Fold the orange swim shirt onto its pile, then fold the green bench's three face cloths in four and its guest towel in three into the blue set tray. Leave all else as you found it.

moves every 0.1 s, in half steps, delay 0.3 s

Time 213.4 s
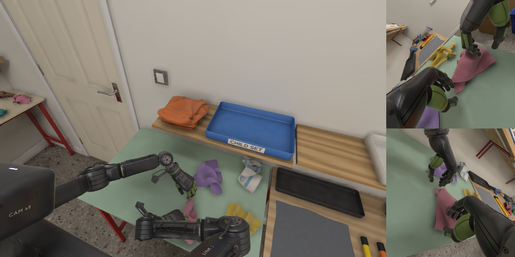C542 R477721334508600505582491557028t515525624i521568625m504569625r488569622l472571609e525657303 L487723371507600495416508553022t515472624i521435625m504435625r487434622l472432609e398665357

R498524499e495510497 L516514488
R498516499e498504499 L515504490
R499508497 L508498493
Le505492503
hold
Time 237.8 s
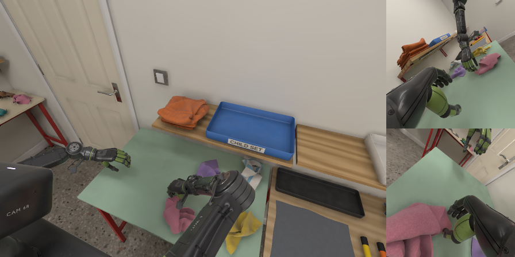C542 R475724369497600502416497555036t515521624i521572626m504572625r488573622l472575609e522619317 L408694392550586502414550497060t515491624i521416625m504416625r488415621l473413609e313651339

R501506498
R501504498
R501504498
hold
R502502497
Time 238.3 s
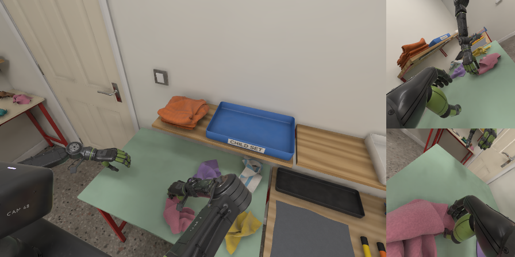C542 R475729370497600502416497555036t515521624i521572626m504572625r488573622l472575609e522623317 L408694393550586502414550497060t515491624i521416625m504416625r488415621l473413609e313651339

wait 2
Rt500505500i500495500m500495500r500494500l501494500
hold
R501504498i500494500r500494500l500494500
Rt500504500i500494500m500495500r500494500l500495500
Rt500504500i500494500r500494500l500495500
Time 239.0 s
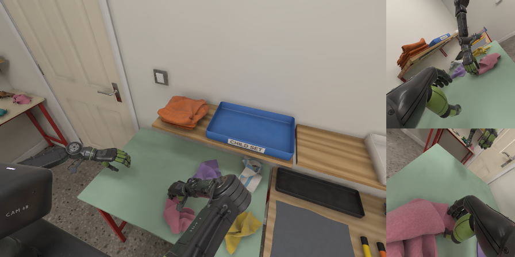C542 R475729370497600502416497555029t515524624i521568626m504568625r488568622l473570609e521623317 L408694392550586502414550497060t515491624i521416625m504416625r488415621l473413609e313651340

R502502497t500504500i500494499m500496500r500494500l500495500
Rt500505500i500493499m500495500r500494500l500496500
Rt500505500i500494500r500494500l500496500
Rt500505500m500495500r500494500l500496500
Rt500506500i500495500m500495500r500494500l500496500
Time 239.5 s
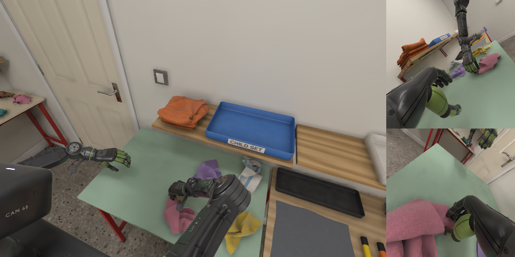C542 R475729370497600502416497555018t515527624i521559625m504561625r488558622l472563609e521623318 L408694393550586502414550497060t515491624i521416625m504416625r488415621l473413609e313651340

Rt500506500i500494500m500495500r500494500l500495500
Rt500506500i500494500m500495500r500494499l500495500
R502504497t500507500i500494499m500495500r500495499l500495500
Rt500508499i500493498m500495500l500495500
Rt500504499m500495500l500495500
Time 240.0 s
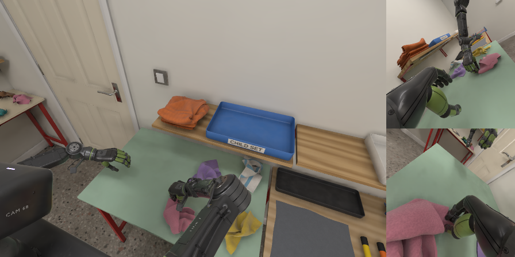C542 R475729370497600502416497555005t515533625i521553626m504554625r487549622l472555609e521623318 L408694392550586502414550497060t515491624i521416625m504416625r488415621l473413609e313651340

Rm500494500l500496500
Rt501509498m501498499
R502494497t501516496i499494498m501498498
R502486497t502524493i498490496m501496497
R498476495t502526491i498487495m500494497
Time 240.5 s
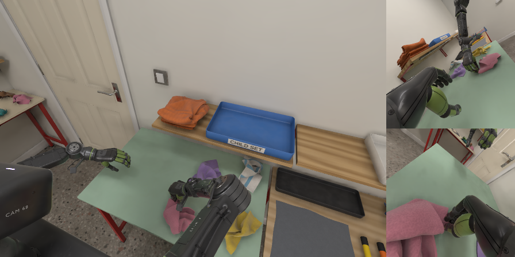C542 R475729370497600502416497555002t515533626i522550625m504550626r487547621l472550609e521623318 L408694393550586502414550497060t515491624i521416625m504416625r488415621l473413609e313651340

R498462492502502501500t502525490
R496452491503504502500t502525490m501493496
R493448492503506504500m501492496
R495454493503506504500
R497462494501504503500
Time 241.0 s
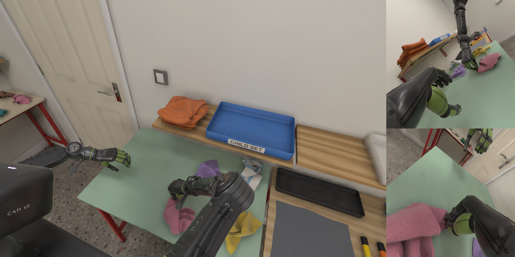C542 R474722369496600503417495556000t516536625i523549625m504552626r487547621l472549609e523617316 L408694393550586502414550497060t515491624i521416625m504416625r488415621l473413609e313651339

R498476495
R500488496
hold
hold
R500486496502502501500
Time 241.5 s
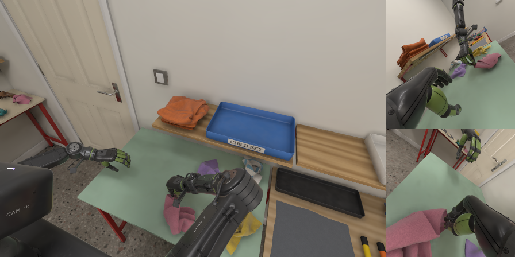C542 R473713368495600504419494558000t516536625i523549625m503551626r487547621l472549609e525610314 L408694393550586502414550497060t515491624i521416625m504416625r488415621l473413609e313651339

R498472495503504504500
R496458491504504505500
R495450488506504506500
R495440488505504507500
R493434487505504507500
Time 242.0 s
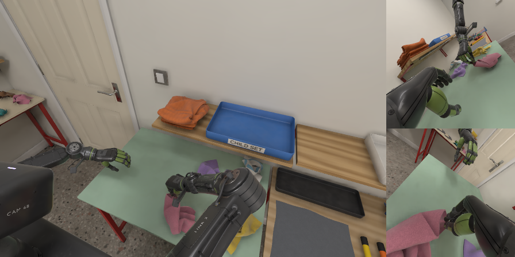C542 R472708367493600506421491560000t516536625i523549625m503551626r487547621l472549609e527607311 L408694393550586502414550497060t515491624i521416625m504416625r488415621l473413609e313651339

R492430486507504508500
R492432486507506508500
R492432489507506508500
R490432492507504508500
R489432496507504508500
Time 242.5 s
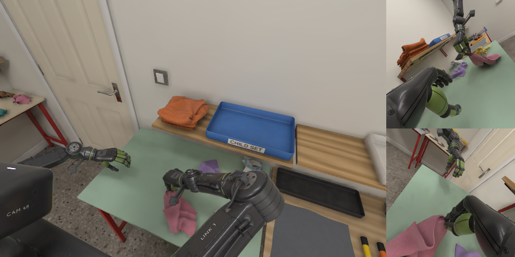C542 R470689364486598513425481563000t516537625i523549625m503551626r487547621l472549609e532598302 L408694392550586502414550497060t515491624i521416625m504416625r488415621l473413609e313651339

R486432501507506508500
R485434506507506508500
R485434506507506508500
R486432504507506508500
R486432504507506508500
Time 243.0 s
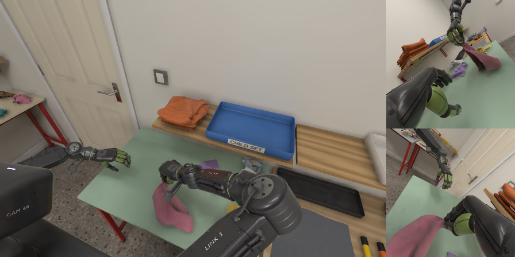C542 R466673365480596520429472565000t516537625i523549625m503551626r487547621l472549609e534590295 L408694392550586502414550497060t515491624i521416625m504416625r488415621l473413609e313651340

R486432504507506508500
R486434504507506508500
R486438504507504508500
R488446505508504507500
R492458502506504506500
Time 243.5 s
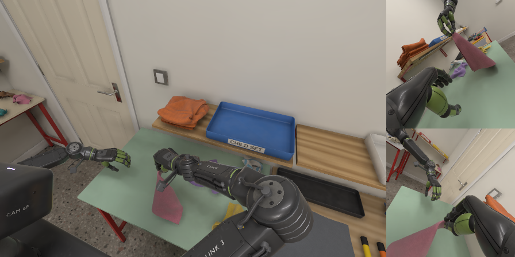C542 R461653367474592528436462567000t516537625i523549625m503551626r487547621l472549609e533583289 L408694392550586502414550497060t515491624i521416625m504416625r488415621l473413609e313651340

R494468499
R497482498
R499494497502500501500
hold
hold
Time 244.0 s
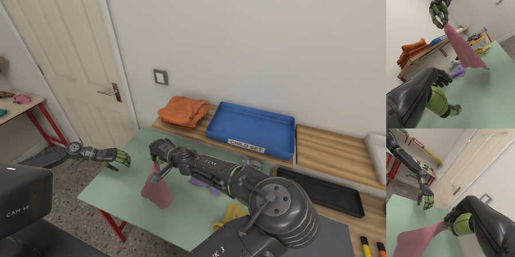C542 R459645368472591531438458567000t516537625i523549625m503551626r487547621l472549609e532579286 L408694392550586502414550497060t515491624i521416625m504416625r488415621l473413609e313651340

hold
hold
hold
hold
hold
